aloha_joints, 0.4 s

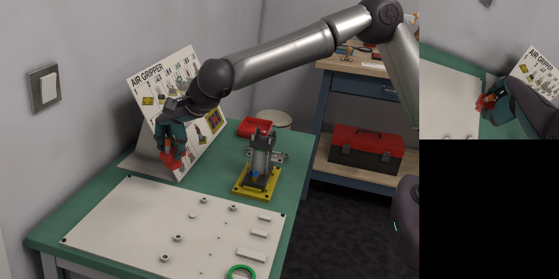R joints 5 41 37 77 -63 55 72, 674 130 130, -2 -2 -100, 93 -37 -1, 24, tips 15 28 124, 21 66 125, 4 67 125, -13 66 122, -27 64 109. Torso joints 634. Base. Camera 344 881 588, 27 -85 -46, -94 -33 6
[0.090, 0.719, 0.653, 1.336, -1.096, 0.962, 1.265, 0.25, 0.015, 0.028, 0.124, 0.021, 0.066, 0.125, 0.004, 0.067, 0.125, -0.013, 0.066, 0.122, -0.027, 0.064, 0.109, 0.634, 0.000, 0.000, 0.000]

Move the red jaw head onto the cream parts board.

[-0.028, 0.972, 0.580, 1.076, -1.165, 0.939, 1.256, 0.09, 0.015, 0.048, 0.118, 0.020, 0.056, 0.122, 0.004, 0.061, 0.123, -0.013, 0.063, 0.121, -0.027, 0.064, 0.109, 0.634, 0.000, 0.000, 0.000]
